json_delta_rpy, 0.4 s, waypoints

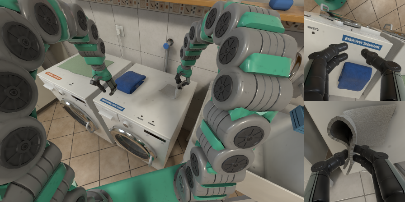R 593 -358 102, 16 -4 -99, 79 60 10, 3, tips 0 -18 146, 12 2 146, -12 2 146. L 550 100 175, 0 0 -100, 50 87 1, 26, tips 0 22 145, 12 -21 147, -12 -21 146. Camera 26 -19 639, 64 -16 -75, -24 -97 0

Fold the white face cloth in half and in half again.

{"right": {"position": {"x": 35.6, "y": 29.3, "z": -9.4}, "rotation": {"roll": -8.7, "pitch": 10.7, "yaw": -1.2}, "grip": 0.00, "thumb": {"thumb_x": 0.0, "thumb_y": 16.5, "thumb_z": -7.0}, "index": {"index_x": 0.0, "index_y": -9.7, "index_z": -4.7}, "middle": {"middle_x": 0.0, "middle_y": -10.0, "middle_z": -4.7}}, "left": {"position": {"x": -0.1, "y": 0.0, "z": 0.0}, "rotation": {"roll": -0.1, "pitch": 0.1, "yaw": 0.0}, "thumb": {"thumb_x": 0.0, "thumb_y": 0.0, "thumb_z": -0.2}, "index": {"index_x": 0.0, "index_y": 0.1, "index_z": 0.0}, "middle": {"middle_x": 0.0, "middle_y": -0.3, "middle_z": 0.1}}}
